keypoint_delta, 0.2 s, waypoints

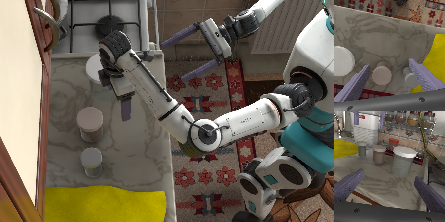R 83 1437 990, -87 26 -42, -44 -1 90, 128. L -81 1342 786, 0 100 0, 40 0 -92, 98. Camera 2478, 3 87 49, 100 -4 0

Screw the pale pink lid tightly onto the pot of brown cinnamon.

done
